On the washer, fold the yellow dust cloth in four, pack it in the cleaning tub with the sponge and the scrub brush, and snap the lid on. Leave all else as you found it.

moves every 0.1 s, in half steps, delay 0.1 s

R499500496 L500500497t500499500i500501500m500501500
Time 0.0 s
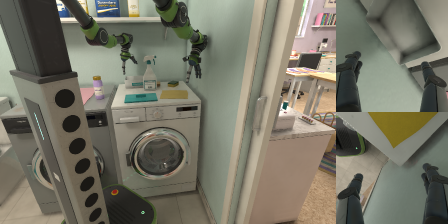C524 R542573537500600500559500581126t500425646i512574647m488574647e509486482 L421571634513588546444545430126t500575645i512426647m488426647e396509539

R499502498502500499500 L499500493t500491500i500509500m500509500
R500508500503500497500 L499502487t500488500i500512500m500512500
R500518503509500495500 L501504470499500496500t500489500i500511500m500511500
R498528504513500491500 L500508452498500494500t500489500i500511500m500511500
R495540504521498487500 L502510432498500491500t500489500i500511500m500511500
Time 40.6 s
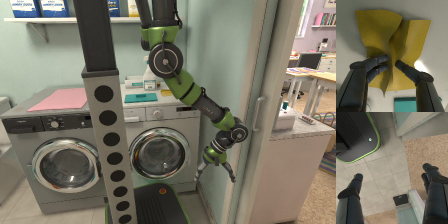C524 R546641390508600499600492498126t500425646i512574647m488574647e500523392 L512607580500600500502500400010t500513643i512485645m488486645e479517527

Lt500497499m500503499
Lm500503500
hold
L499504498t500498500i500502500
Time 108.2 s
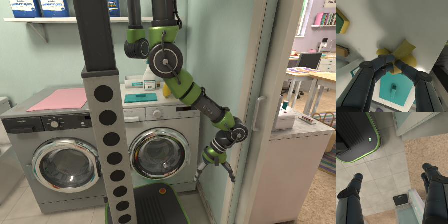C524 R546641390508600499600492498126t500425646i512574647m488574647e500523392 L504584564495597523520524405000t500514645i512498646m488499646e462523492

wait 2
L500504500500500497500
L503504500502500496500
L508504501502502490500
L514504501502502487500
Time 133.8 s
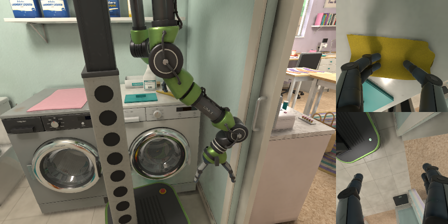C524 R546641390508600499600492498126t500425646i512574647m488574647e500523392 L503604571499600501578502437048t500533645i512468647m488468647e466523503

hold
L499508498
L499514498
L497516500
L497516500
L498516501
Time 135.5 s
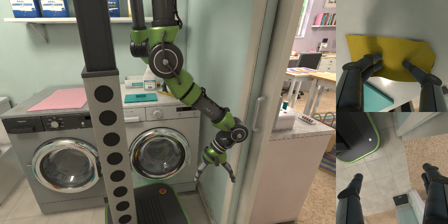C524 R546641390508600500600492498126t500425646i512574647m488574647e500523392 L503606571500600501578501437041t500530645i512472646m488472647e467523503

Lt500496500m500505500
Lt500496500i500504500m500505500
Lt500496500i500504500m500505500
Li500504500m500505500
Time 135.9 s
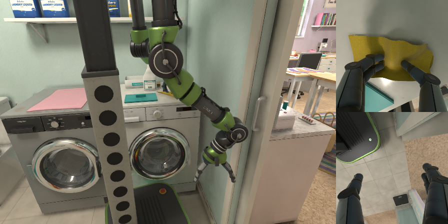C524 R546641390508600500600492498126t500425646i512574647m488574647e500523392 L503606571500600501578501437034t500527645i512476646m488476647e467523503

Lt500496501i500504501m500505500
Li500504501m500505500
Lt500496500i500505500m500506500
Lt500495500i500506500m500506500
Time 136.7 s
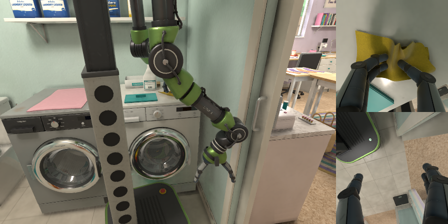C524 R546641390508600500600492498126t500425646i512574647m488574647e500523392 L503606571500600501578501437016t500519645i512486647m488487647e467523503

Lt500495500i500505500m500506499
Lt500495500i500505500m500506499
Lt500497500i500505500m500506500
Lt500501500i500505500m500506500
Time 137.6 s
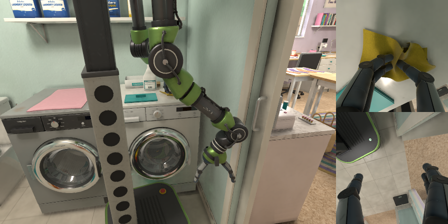C524 R546641390508600500600492498126t500425646i512574647m488574647e500523392 L503606571499600501578501437004t500518645i512496647m488497647e467523503

L500514497t500493498i500504497m500505497
Lt500490496i500506496m500508496
hold
Lt500491497
hold
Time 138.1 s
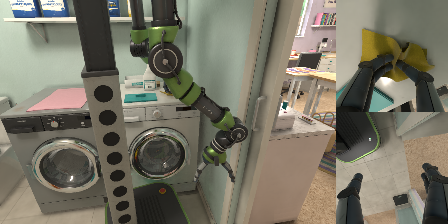C524 R546641390508600500600492498126t500425646i512574647m488574647e500523392 L503606571500600501578501437003t500517645i512496646m488497647e467523503

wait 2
L499510498
L499506498
L500502500
L500494500
L500488500
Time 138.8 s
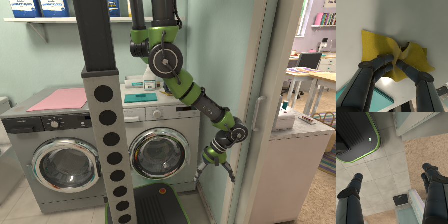C524 R546641390508600499600492498126t500425646i512574647m488574647e500523392 L503606571499600501578501437002t500516645i512496646m488498646e467523503

L499480498499500498500
L499478498
L499476498
L499476498
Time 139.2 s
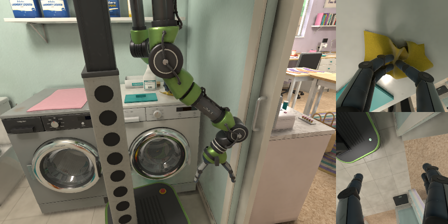C524 R546641390508600499600492498126t500425646i512574647m488574647e500523392 L503602571500600501578500437002t500516645i512496646m488498646e466523502

L498476501
L498478501
L498482501
L500486500
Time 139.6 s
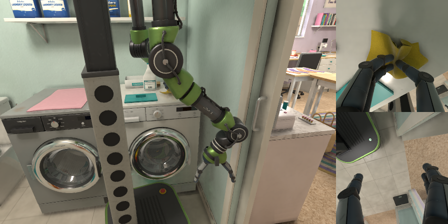C524 R546641390508600499600492498126t500425646i512574647m488574647e500523392 L503598571500600500578500437002t500516645i512496646m488498646e466523501

L500490500
hold
hold
hold
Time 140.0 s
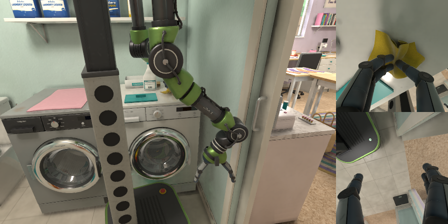C524 R546641390508600499600492498126t500425646i512574647m488574647e500523392 L503596571500600500578500437002t500516645i512496646m488498646e466523501

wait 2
L499500498
L499496498
L499486498
L502476499
L502466499
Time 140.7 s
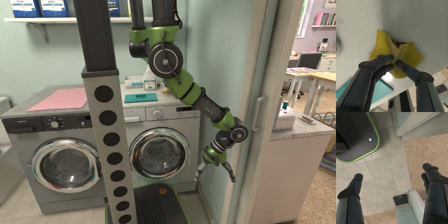C524 R546641390508600499600492498126t500425646i512574647m488574647e500523392 L503595571500600500578500437002t500516645i512496646m488498646e466523500

L502460499
L503456497499498498500
L506456498
L510454496500494500500
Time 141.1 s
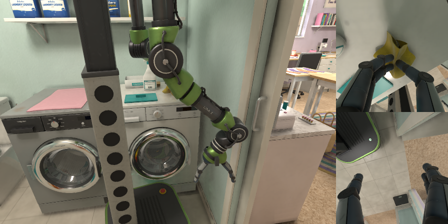C524 R546641390508600499600492498126t500425646i512574647m488574647e500523392 L504587571500600500578500437002t500516645i512496646m488498646e465523499

L513456494500492500500
L516460494500488500500
L516466494500488500500
L512474495
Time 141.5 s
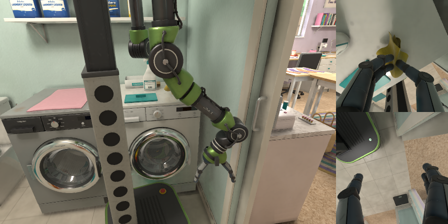C524 R546641390508600499600492498126t500425646i512574647m488574647e500523392 L506581570500600500581500441002t500516645i512496646m488498646e465523498

L509484498500494500500
L504492499
hold
hold
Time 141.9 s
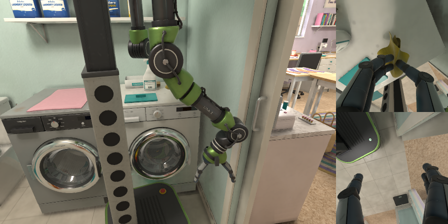C524 R546641390508600499600492498126t500425646i512574647m488574647e500523392 L507578570500600500583500444002t500516645i512496646m488498646e465523498

hold
hold
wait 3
L503504497500496500500
L506504495502494499500
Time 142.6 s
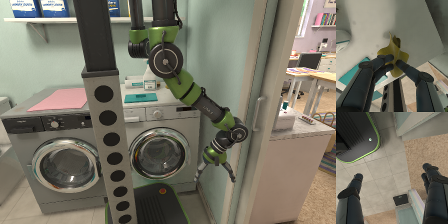C524 R546641390508600499600492498126t500425646i512574647m488574647e500523392 L507578570500600500583500444002t500516645i512496646m488498646e465523498

L512502492505488496500
L519502489509482495500
L527500485512478492500
L532500482515472492500
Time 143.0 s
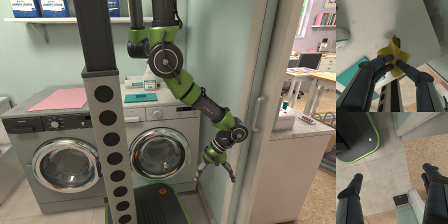C524 R546641390508600499600492498126t500425646i512574647m488574647e500523392 L509577569502600503586500449002t500516645i512496646m488498646e464523494

L534500481515470492500
L535500480516468491500
L535500480516470491500
L535502480518470493500
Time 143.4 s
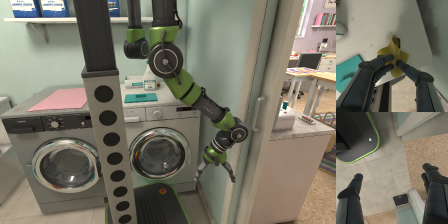C524 R546641390508600499600492498126t500425646i512574647m488574647e500523392 L515577566504599511593500464002t500516645i512496646m488498646e460522487

L535502483519470494500
L535504483519470494500
L535504483519470494500
L535506483520470496500
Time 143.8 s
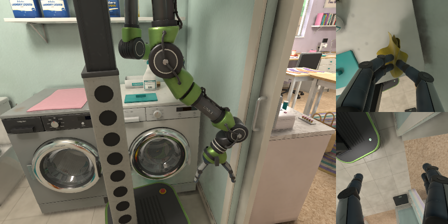C524 R546641390508600499600492498126t500425646i512574647m488574647e500523392 L521577564504598521598500479002t500516645i512496646m488498646e455521482

L535508483521470497500
L534506484521470497500
L534508484521472497500
L534506484523472499500
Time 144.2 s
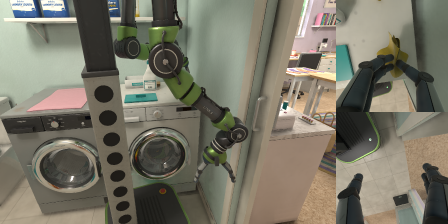C524 R546641390508600500600492498126t500425646i512574647m488574647e500523392 L526577561501595532600501495002t500516645i512496646m488498646e450520480

L532506485521474500500
L531506486520476499500
L525506489514482498500
L519504491511488498500i500507497
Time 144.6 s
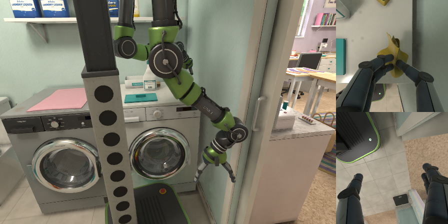C524 R546641390508600500600492498126t500425646i512574647m488574647e500523392 L531578560495591542600501510002t500516645i512496646m488498646e447520483

hold
hold
hold
L500504500
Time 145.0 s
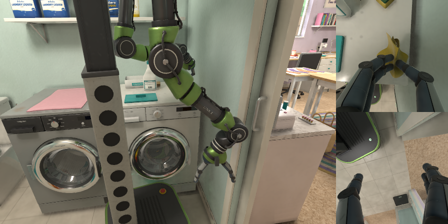C524 R546641390508600500600492498126t500425646i512574647m488574647e500523392 L532578559494589545599500513002t500516645i512496646m488498646e446520484

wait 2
L498504501499500498500
L496504501496500495500
L494504502494500490500
L491506502493502482500
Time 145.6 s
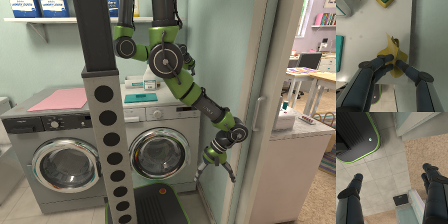C524 R546641390508600500600492498126t500425646i512574647m488574647e500523392 L532578559495589544599499513002t500516645i512496646m488498646e446520484

L490506504489502475500
L487508503486504472500
L487506503485504471500
L487506503485506468500
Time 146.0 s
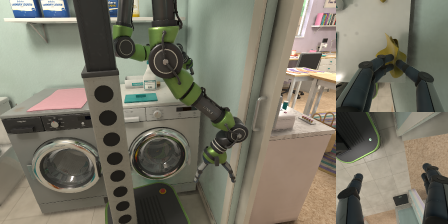C524 R546641390508600500600492498126t500425646i512574647m488574647e500523392 L531578559507592539598487512002t500516645i512496646m488499646e445519479

L486506505485506468500
L486506505485506468500
L486506505485508468500
L486508505487508466500
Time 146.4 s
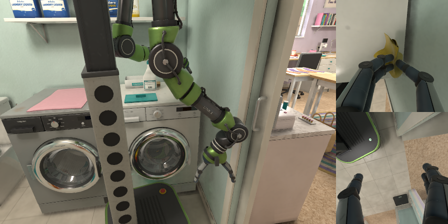C524 R546641390508600500600492498126t500425646i512574647m488574647e500523392 L529579560523592531595472511002t500516645i512496646m488499646e448519473

L484512506489508467500
L483516504491506465500
L480520504494506466500
L477524504495504464500
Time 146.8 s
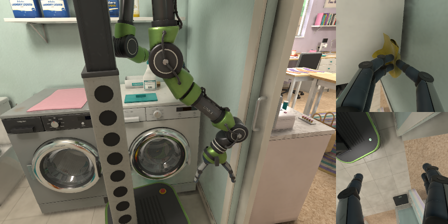C524 R546641390508600500600492498126t500425646i512574647m488574647e500523392 L527580560540588523590457509002t500516645i512496646m488499646e452518470

L476526505498504464500
L476528505498504464500
L476530505499504466500
L473530505499502469500
